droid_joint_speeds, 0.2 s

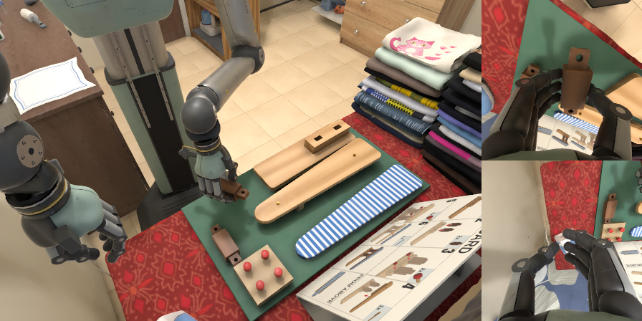R joints 112 25 -123 89 -66 20 54, 585 -172 294, 0 1 -100, -16 99 1, 6, tips 0 -13 145, 23 11 146, 0 11 146, -23 11 146. L joints 6 14 -45 111 27 -99 -36, 442 76 94, 22 3 -98, -56 82 -10, 34, tips 0 46 145, 23 -6 146, 0 -6 147, -23 -6 146. Torso joints 825. Camera 868 -22 730, -61 22 -76, 41 91 -6

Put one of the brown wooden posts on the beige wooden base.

[0.00, 0.00, 0.00, 0.00, 0.00, 0.00, 0.00, 0.95, 0.000, 0.000, 0.000, 0.000, 0.000, 0.000, 0.000, 0.000, 0.000, 0.000, 0.000, 0.000, 0.11, 0.39, -0.37, 0.26, 0.22, 0.18, 0.75, 0.85, 0.000, 0.000, 0.000, 0.000, 0.000, 0.000, 0.000, 0.000, 0.000, 0.000, 0.000, 0.000, 0.000]
